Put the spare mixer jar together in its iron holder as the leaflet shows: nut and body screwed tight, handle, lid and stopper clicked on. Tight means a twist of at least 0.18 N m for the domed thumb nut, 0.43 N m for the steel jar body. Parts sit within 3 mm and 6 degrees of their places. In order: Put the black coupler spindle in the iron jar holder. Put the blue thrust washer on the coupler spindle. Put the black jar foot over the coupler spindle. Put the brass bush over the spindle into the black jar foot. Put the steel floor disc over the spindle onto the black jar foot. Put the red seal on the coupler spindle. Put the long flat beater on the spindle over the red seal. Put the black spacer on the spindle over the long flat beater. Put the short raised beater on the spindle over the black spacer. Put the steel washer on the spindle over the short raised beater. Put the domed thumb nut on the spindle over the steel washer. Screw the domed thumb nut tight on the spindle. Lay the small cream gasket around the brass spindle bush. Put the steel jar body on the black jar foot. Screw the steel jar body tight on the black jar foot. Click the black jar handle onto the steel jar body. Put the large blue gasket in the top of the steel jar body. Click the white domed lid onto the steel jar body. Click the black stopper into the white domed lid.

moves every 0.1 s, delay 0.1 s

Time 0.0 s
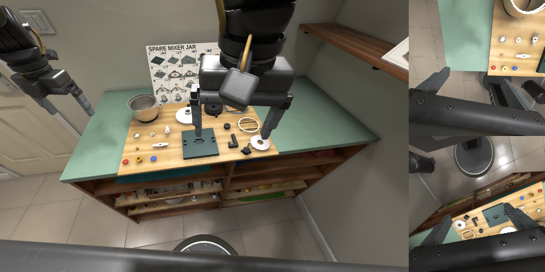C549 R513552296500600500400500505110e576484298 L398577339500600500600500495110e379488281

hold
R500497500 L500497500
R500491500e500491500 L500491500e500491500
R500482500e500482500 L500482500e500482500
R500476499e500476499 L501475500e501476500
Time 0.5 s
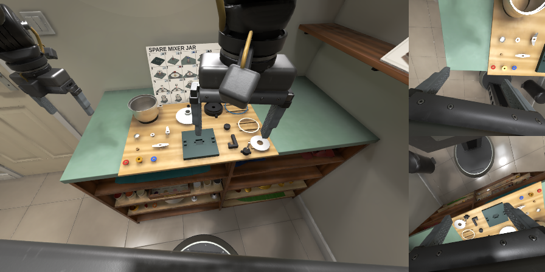C549 R513552296500600500400500505110e576485298 L398576339500600500600500495110e379489281

R501472499e500475497 L501472499e502475498
R501476500e500477499 L500475499e501477499
R500478500e500479500 L500478500e500479500
R500480500e500479501 L500480500e499480501
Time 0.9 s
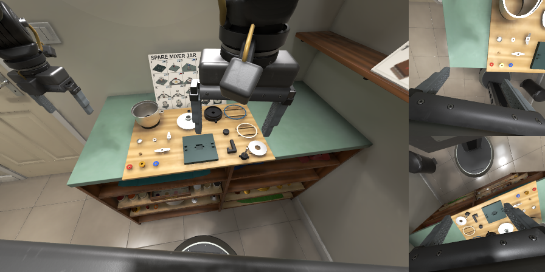C549 R513551296500600500400500505110e576484298 L398575339500600500600500495110e379488281

R500483500e500481503 L500484501e498481502
R500492500e500489504 L500492500e498488502
hold
hold
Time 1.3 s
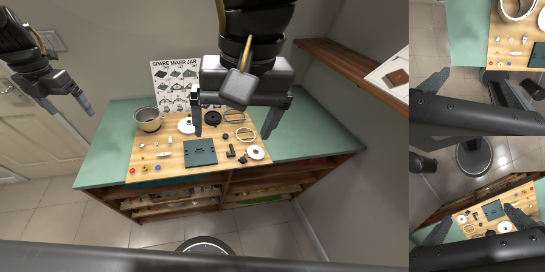C549 R513553296500600500400500505110e576484299 L398577340500600500600500495110e379488281

L500499500
hold
hold
B503500497
B515500489
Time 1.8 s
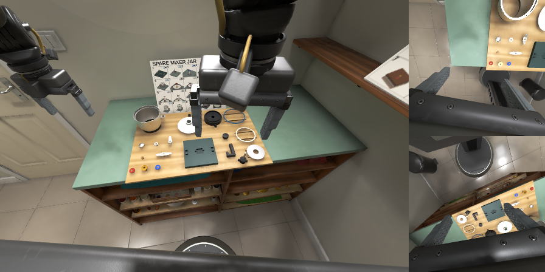C549 R513552296500600500400500505110e576484299 L398577339500600500600500495110e379488281

B530499476
L502502507 B543499466
L504503510 B550498462
B550498462
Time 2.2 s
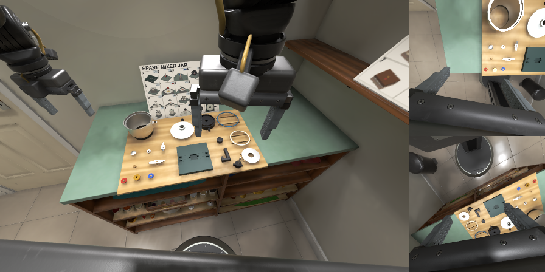C549 R513552296500600500400500505110e578484301 L398577340500600501600500495110e381488288

R502500500 B542499468
B529499479
L498496490
B501500508
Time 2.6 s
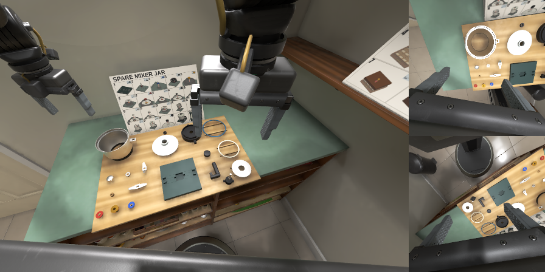C550 R513553296500600499400500505110e576484296 L398577339500600499600500495110e379488279

R497497491 B499500526
L497499496 B500500542
R498501504 B500500554
L498503504 B500500562
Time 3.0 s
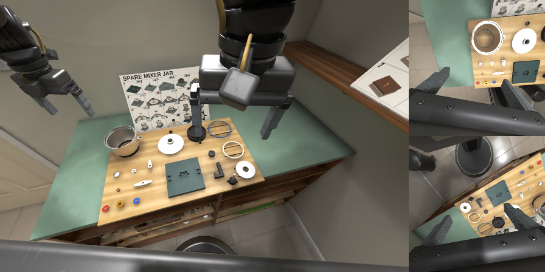C549 R513552296500600500400500505110e574484301 L398576340500600500600500495110e377488279

B500500565
B500500563
B500500557
B500500544
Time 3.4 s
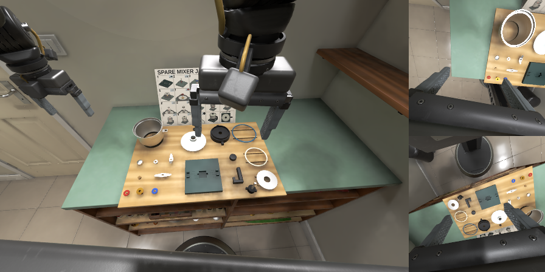C549 R513552296500600500400500505110e576484298 L398577339500600500600500495110e379488281

B500500530
L503500503 B500500512
L504499502
hold
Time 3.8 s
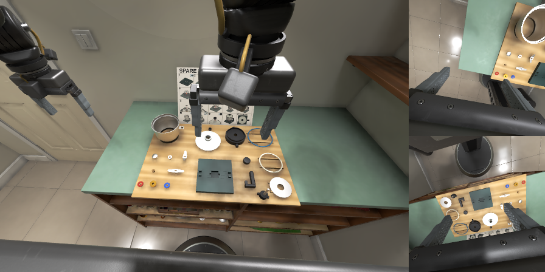C549 R513552296500600500400500505110e576484298 L398577339500600500600500495110e379488281

hold
hold
hold
hold
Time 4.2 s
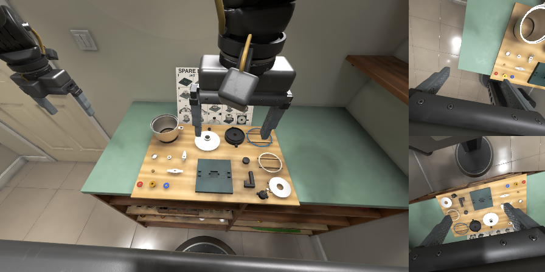C549 R513552296500600500400500505110e576484299 L398577339500600500600500495110e379488281

hold
hold
hold
hold
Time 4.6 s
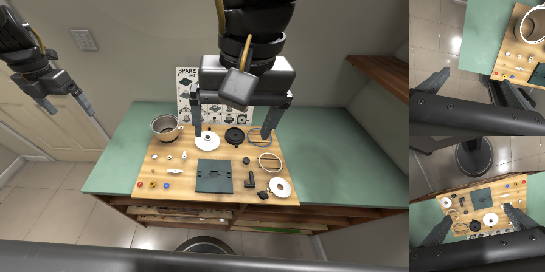C549 R513552296500600500400500505110e576484298 L398577339500600500600500495110e379488281

hold
L498500499
L496499498501500499500
L492497497501499499500
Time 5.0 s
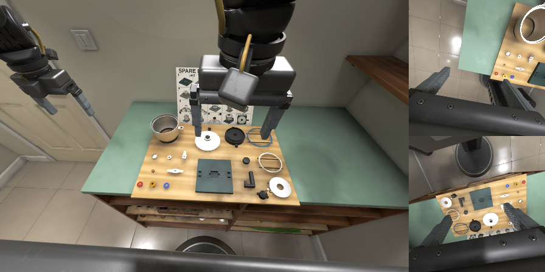C549 R513552296500600500400500505110e576484298 L398577339500600500600500495110e379488281

L489497495502499499500
L486497493502499498500e490500485
L483497492502499497500e488501481
L481497491503499497500e486503479
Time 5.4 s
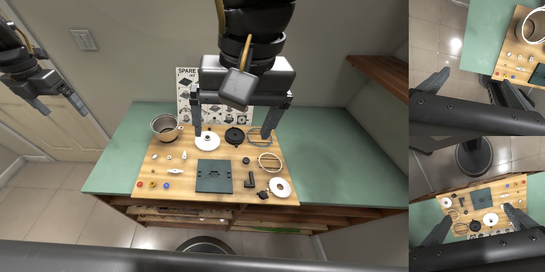C549 R513552296500600500400500505110e576484298 L394576337502600503600498496110e375489276

L480498489503499496500e483505477
L480499487503499496500e481507474
L479501486504499495500e480511472
L480504485504499494500e479514470
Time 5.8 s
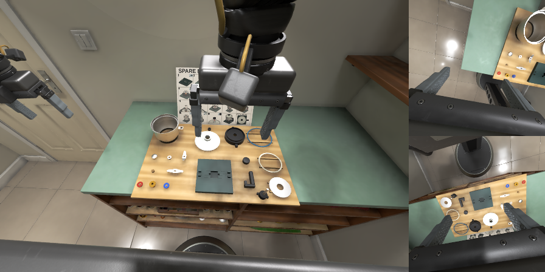C549 R513552296500600500400500505110e576484298 L384575332509599508600492497110e366492264

L482507484505500493500e478517470
L485510484505501492500e477521470
L488513484505502491500e477525471
L492516486505503490500e477530472
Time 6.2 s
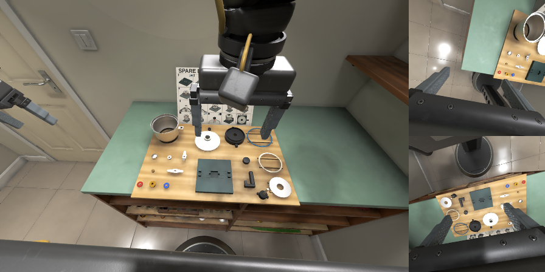C549 R513552296500600500400500505110e576484298 L378577327518597514598482496110e359498254

L498519488506505490500e479533476
L504522490506506489500
L510524493507508489500
L517524497507509488500e482544488
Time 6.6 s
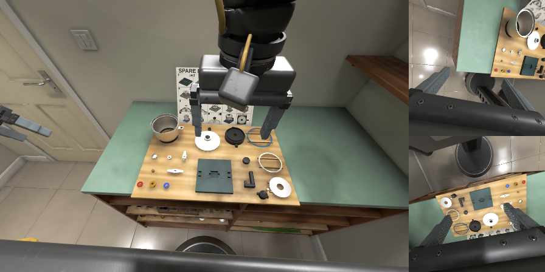C549 R513552296500600500400500505110e576484299 L377585322534592520594468488110e350512244

L525524500508511488500e485547496
L532523503509513488500e487548500
L538521506509515488500e490547508
L544517509510517489500e493545515
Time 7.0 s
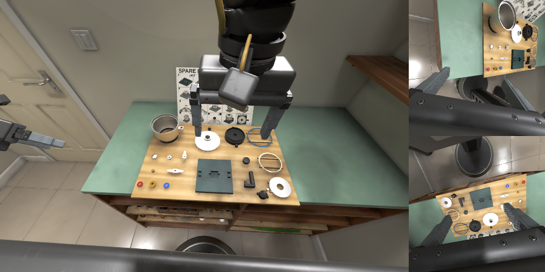C549 R513552296500600500400500505110e576484299 L386595321552582524584455469110e343531241

L550514510511518490500e498543522
L555510511512520491500
L557504511512521491500
L559501509512522493500e506529538
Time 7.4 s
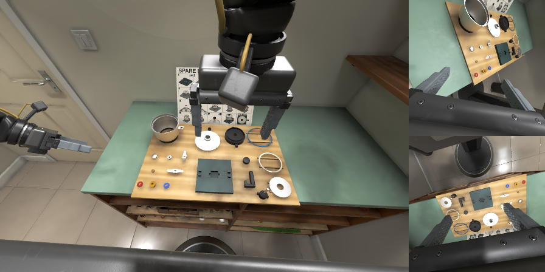C549 R513552296500600500400500505110e576484298 L409602326571568518562452438110e342552253

L560498507512522494500e509520542
L560495505513523496500e512511546
L556494502511522498500e515506547
L552494499509521501500e518499549
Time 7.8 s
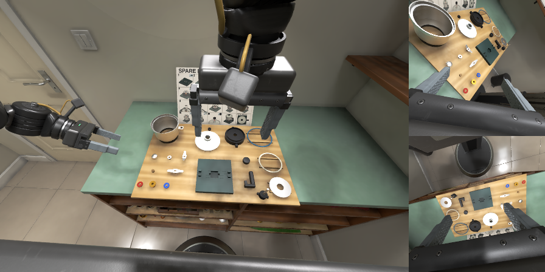C549 R513552296500600500400500505110e576484298 L433601328580560504535461415110e347559272

L546496497508520503500e520492547
L539499496506518506500e522486546
L531501496504515509500e524481542
L525501496504514512500e526472540
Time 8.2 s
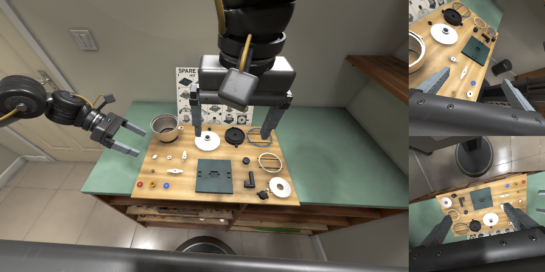C549 R513552296500600500400500505110e576484298 L450600327576564491514470406110e354556286

L518502497504512514500e527467535
L512502498504510516500e527465531
L506501499505509517500e527462526
L500501501506508517500e528460521
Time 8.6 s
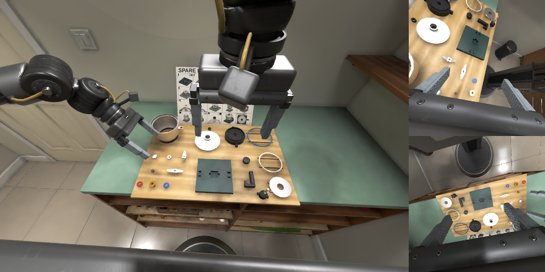C549 R513552296500600500400500505110e576484298 L458600326560578482502477403110e365543301

L495500503506506517500e527462516
L492498505506505517500e527463513
L489497507506504516500e527463509
L487495507506503515500e524463504
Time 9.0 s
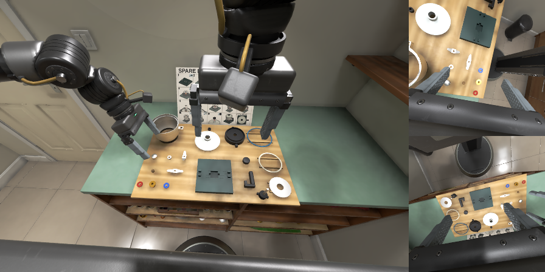C549 R513552296500600500400500505110e576484298 L457601327538591485497485401110e376527308

L486493507506502515500e522466502
L485492507506502514500e521469500
L486492508505501512500e519472499
L487492507505501510500e516476497
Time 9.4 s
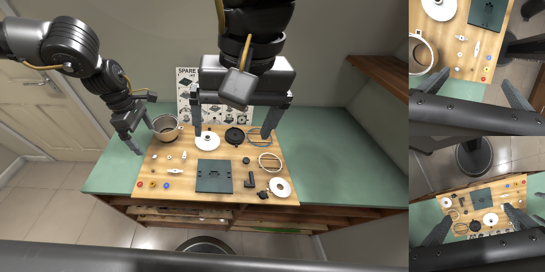C549 R513552296500600500400500505110e576484298 L451598331517598492495492400110e385513309

L488492507505500509500e514480497
L489493505504500508500e512484497
L492494504503500506500e510487498
L494496503502500504500e507491498
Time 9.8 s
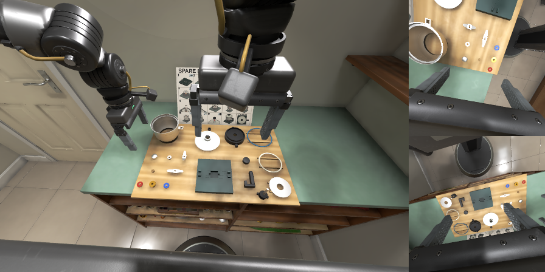C549 R513552296500600500400500505110e576484298 L446595333504600498496498400110e390505308

L496498501
L498499500500500501500
hold
hold
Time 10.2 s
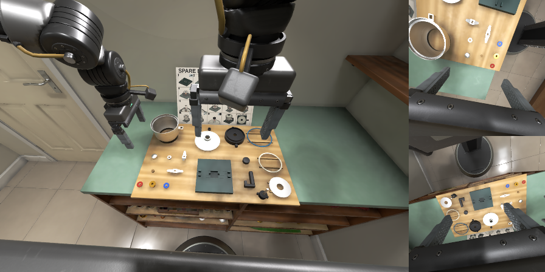C549 R513552296500600500400500505110e576484298 L444594334501600500496500400110e392502307

hold
R505502502500510500500e507496494
R511505505500522500500e514491488
R517508508500534500500e520487482
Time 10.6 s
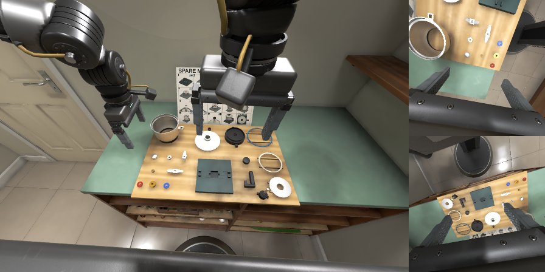C549 R514553297500600500401500515110e577483298 L444594334500600500496500400110e392502307

R522509510500544500500e523487480
R526511512500552500500e525496488
R528512513500555500500e525507499
R529514514500558500500e525509501 L500500501
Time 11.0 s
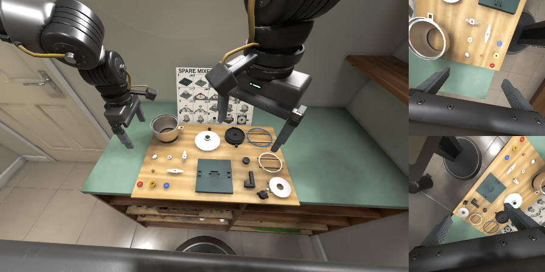C549 R523557301500600500430500572110e585480292 L444594334500600500496500400110e392502308

R529514515500559500500e524505496
R528513514501558500500e523506497
R528513513501558500500e523511501
R528514513500559500500e523514503
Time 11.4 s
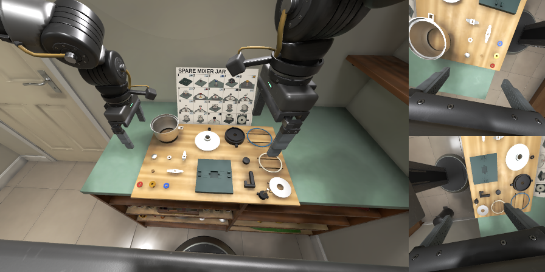C549 R535563307500600500507500600110e595483291 L444594334500600500496500400110e392502307

R529515514500558500500e520507496
R529515514500558500500e518504493
R528514514500558500500
R528515513500558500500
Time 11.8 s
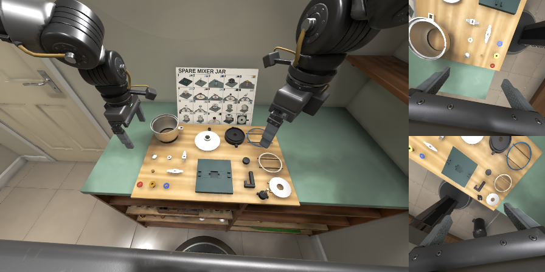C549 R547569313500600500579501561110e604487290 L444594334500600500496500400110e392502307

R528516514500558499500e518514501
R528516514500557499500e514506495
R528516514500558499500e514506495
R528517513501559500500e516511498
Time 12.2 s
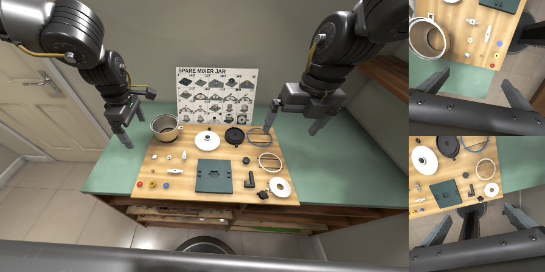C549 R559576319500600499598500483110e612492290 L444594334500600500496500400110e392502307

R528518513501558500500e518516501
R529520513500558500500e517518502
R528521513500556500500e515519503
R524521512500550499500e513518503
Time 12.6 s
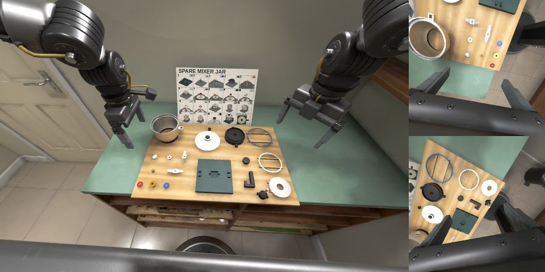C549 R571584324499600500553500415110e619498290 L444594334500600500496500400110e392502308

R521521510500543499500e511518504
R514519507500531500500e509515503
R509516504501519500500
R504510502501509500500
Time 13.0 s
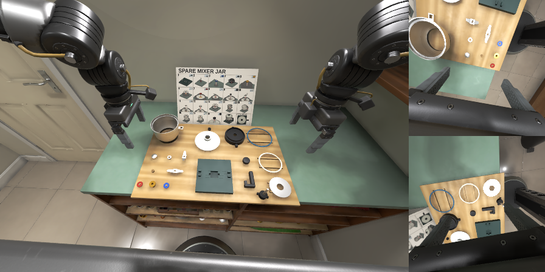C549 R578592328500600500501500400110e624505291 L444594334500600500496500400110e392502307

R501504500500503500500
hold
R500499500
hold
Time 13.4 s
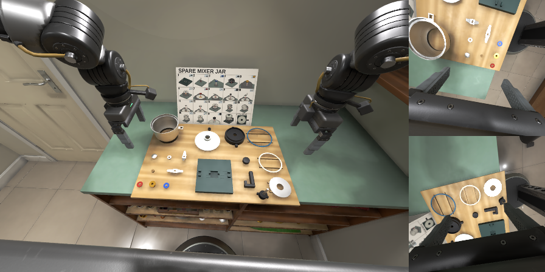C549 R579594328500600500496500400110e625507291 L444594334500600500496500400110e392502307

R497503497500501498460
R491508491500503496460
R484515484500505494460
R477522478499507491460
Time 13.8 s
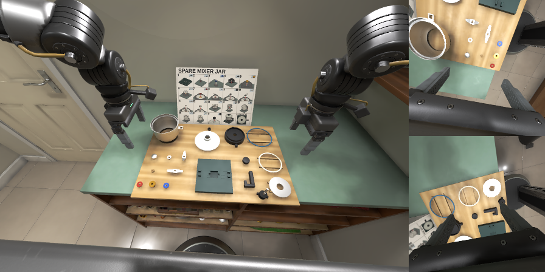C549 R576596326503600500493500400087e623507293 L444594334500600500496500400110e392502307

R472527473498509489460
R469532470498510488462
R469535469498510488500e438512540
R469538468497510488500e431520539
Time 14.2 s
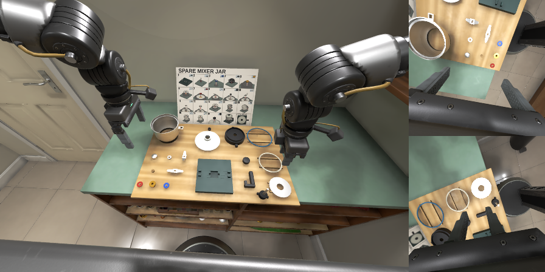C549 R565608315519598496480500402030e607508306 L444594334500600500496500400110e392502308

R473536472497509489500
R478534476497508491500
R485528484498506495500
R492522491499503497500
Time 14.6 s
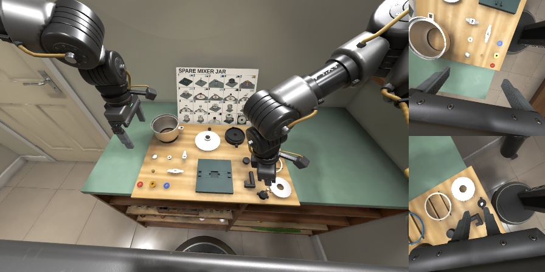C549 R555623304533594489468500405028e582518320 L444594334500600500496500400110e393502307

R497514495499501499500
R499506498
hold
R500500500
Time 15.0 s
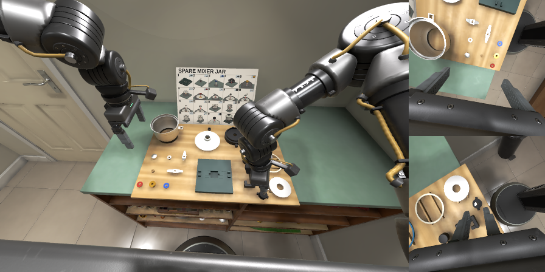C549 R553628302534593488467500406028e576525323 L444594334500600500496500400110e392502308

hold
R501502500
R504510499500501500500
R508519498500503500500
R510524497
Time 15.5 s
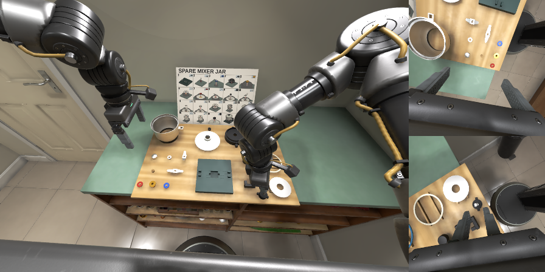C549 R555632302534593487465500406028e577529324 L444594334500600500496500400110e392502308

R509523497
R507517498
R504510498e500507501
R502505499
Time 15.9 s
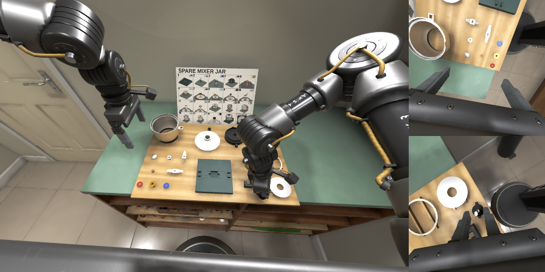C549 R558639301534593487464500407028e579535325 L444594334500600500496500400110e392502307

hold
R500500500
R500500500500500500472
hold
hold
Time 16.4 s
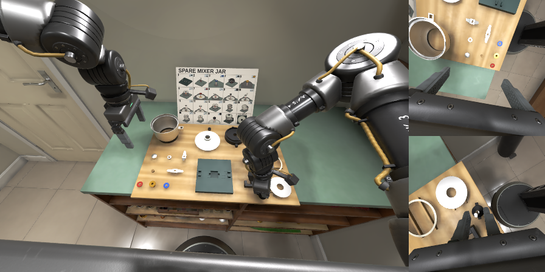C549 R558639301533593487464500407028e578536325 L444594334500600500496500400110e392502307

hold
hold
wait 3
R500500499500500500524
hold
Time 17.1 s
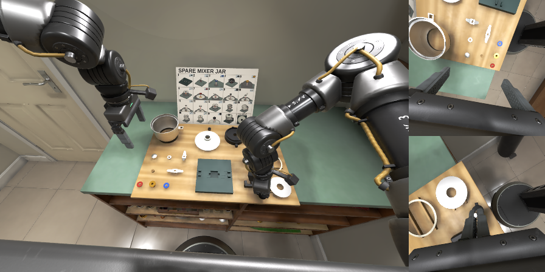C549 R558639301533593487464500407004e578536325 L444594334500600500496500400110e392502307

hold
R500499500
hold
hold
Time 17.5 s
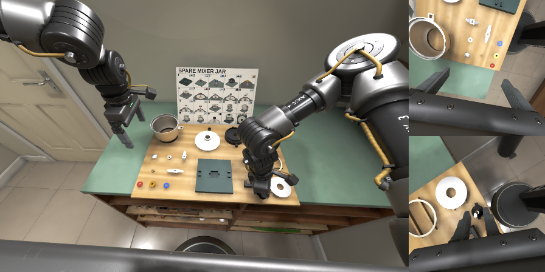C549 R558639301534593487464500407028e578536325 L444594334500600500496500400110e392502307

hold
hold
R500492500
R499483500
R496476501
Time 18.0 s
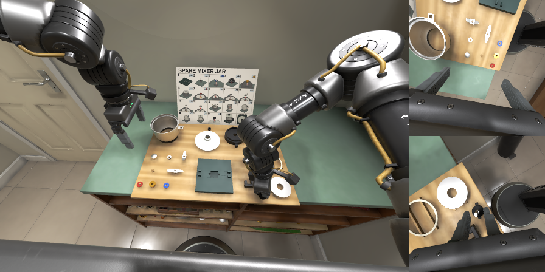C549 R558637301533593487464500407028e579534325 L444594334500600500496500400110e392502307

R493475502
R491481504
R490488504
R493495503
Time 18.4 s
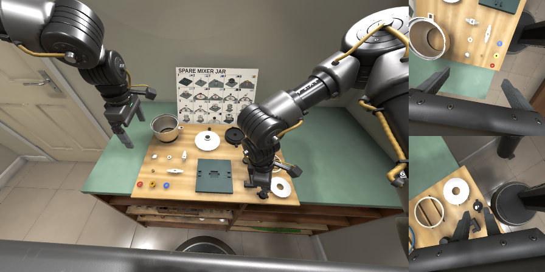C549 R555628302533593487464500407028e578526323 L444594334500600500496500400110e392502308

hold
hold
hold
R504510498
